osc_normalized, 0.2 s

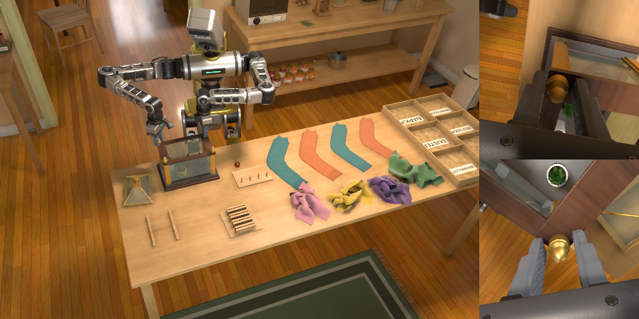R 368 -302 183, 1 0 -100, 86 -50 0, 29. L 336 -81 183, -1 0 -100, 99 14 -1, 28. Base. Camera 1832 -247 1449, -70 16 -69, 20 98 3

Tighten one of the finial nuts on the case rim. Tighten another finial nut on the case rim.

[0.000, 0.000, 0.000, 0.000, 0.000, 0.000, 0.39, -0.002, 0.002, 0.000, 0.000, 0.000, 0.000, 0.38, 0.000, 0.000, 0.000]
